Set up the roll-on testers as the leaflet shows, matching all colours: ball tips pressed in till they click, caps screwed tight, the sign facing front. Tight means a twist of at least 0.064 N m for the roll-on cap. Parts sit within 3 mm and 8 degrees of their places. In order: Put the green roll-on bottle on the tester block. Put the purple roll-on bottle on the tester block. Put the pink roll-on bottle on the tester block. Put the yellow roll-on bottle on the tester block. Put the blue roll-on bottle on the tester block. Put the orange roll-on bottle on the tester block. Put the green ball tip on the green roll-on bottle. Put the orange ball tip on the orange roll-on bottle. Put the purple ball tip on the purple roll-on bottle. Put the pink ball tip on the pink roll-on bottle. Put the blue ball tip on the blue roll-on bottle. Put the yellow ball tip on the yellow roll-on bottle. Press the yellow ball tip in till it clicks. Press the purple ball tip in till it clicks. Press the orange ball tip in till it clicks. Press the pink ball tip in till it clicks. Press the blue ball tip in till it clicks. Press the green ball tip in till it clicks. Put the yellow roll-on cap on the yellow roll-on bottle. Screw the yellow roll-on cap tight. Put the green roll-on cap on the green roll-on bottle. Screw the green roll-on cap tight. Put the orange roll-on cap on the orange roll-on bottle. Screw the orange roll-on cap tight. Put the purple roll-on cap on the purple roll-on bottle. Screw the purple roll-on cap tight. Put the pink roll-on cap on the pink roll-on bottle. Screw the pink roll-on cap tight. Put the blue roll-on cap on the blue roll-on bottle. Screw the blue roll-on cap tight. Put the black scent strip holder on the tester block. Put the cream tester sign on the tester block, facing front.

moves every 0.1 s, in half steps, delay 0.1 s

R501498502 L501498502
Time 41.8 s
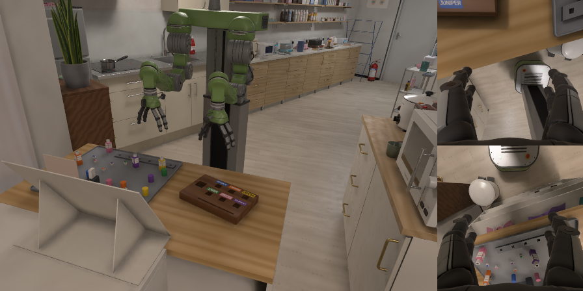C525 R427636586500600500582500442126t518426647i518574647m482574647r482426647e443602657 L505636545500600500418500558126t518574647i518426647m482426647r482574647e525601614

L504496498500498500500
L510494492498496501500
R499500503 L521488480494492501500
L535482465492486502500
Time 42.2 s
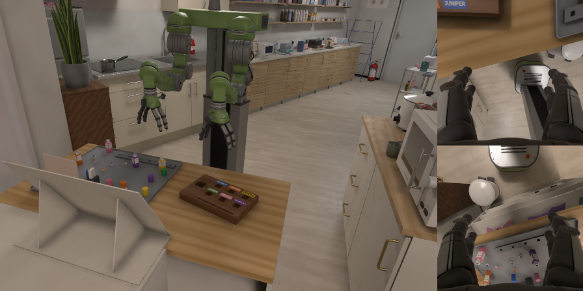C525 R427636586500600500582500442126t518426647i518574647m482574647r482426647e443601657 L506636543500600499417500556126t518574647i518426647m482426647r482574647e526601613

L551474452489482501500
L564468442486478503500
L577466440485476501500e515506460
L585466442484474500500
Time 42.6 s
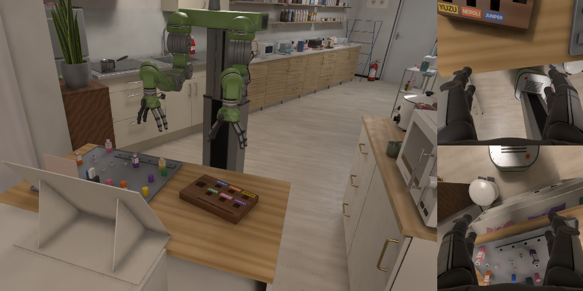C525 R427636586500600500582500442126t518426647i518574647m482574647r482426647e443602657 L518630531498600491410502543126t518574647i518426647m482426647r482574647e527601607

L589466449484474500500
L593468461487474500500
L588478477490476499500
L577488494494480497500
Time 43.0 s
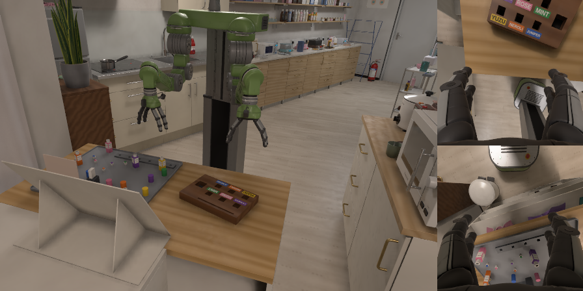C525 R427636586500600500582500442126t518426647i518574647m482574647r482426647e443602657 L538624520500598481403505524126t518574647i518426647m482426647r482574647e532600599

L557494503496484497500
L535496506497490499500
L517498507
L506498503499498498500
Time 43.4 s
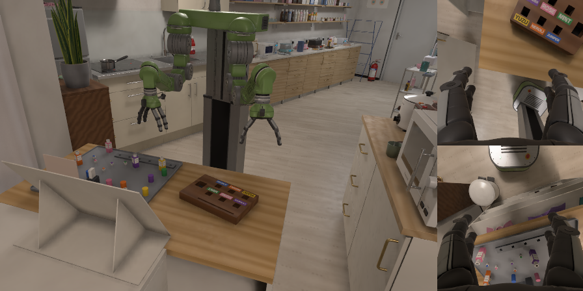C525 R427636586500600500582500442126t518426647i518574647m482574647r482426647e443602657 L549623520503598479401506514126t518574647i518426647m482426647r482574647e535600599

hold
L499498503
hold
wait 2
L498496505
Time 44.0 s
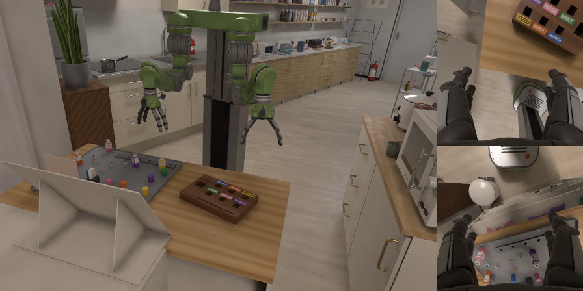C525 R427636586500600500582500442126t518426647i518574647m482574647r482426647e443602657 L549623520503598479401506514126t518574647i518426647m482426647r482574647e536600599

hold
hold
Re498498501 Le500498500
R499494503e500494500 L500492504e500492500
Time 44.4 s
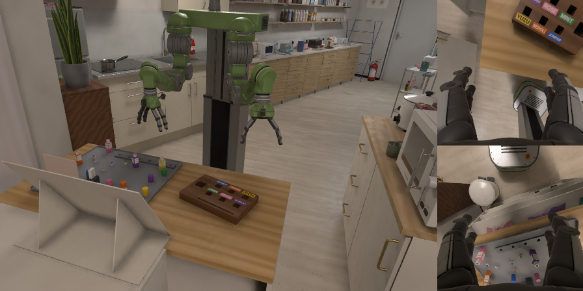C525 R427636586500600500582500442126t518426647i518574647m482574647r482426647e443602657 L549623520504598479401506514126t518574647i518426647m482426647r482574647e535600599

R499480503e499482498 L500480504e500480500
R500464504e499468498 L499464503e501468497
R500454504e499458498 L499454503e500458496
R499452503e499454498 L499452503e501456497
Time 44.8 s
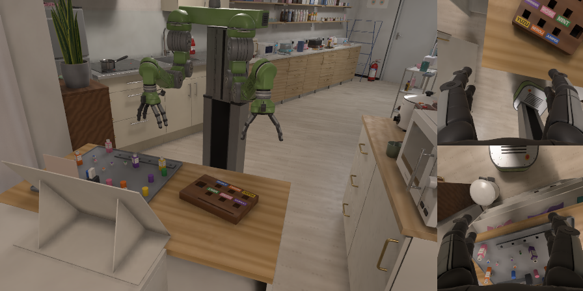C525 R427631587500600500582500442126t518426647i518574647m482574647r482426647e443597657 L549617520504598479401506514126t518574647i518426647m482426647r482574647e535596599

R501452502e499454498 L499450503e501454497
R501456502e499456498 L499454503e501456497
R499460503e500462500 L499460503e500460500
R499472503e499472503 L500472504e499470503
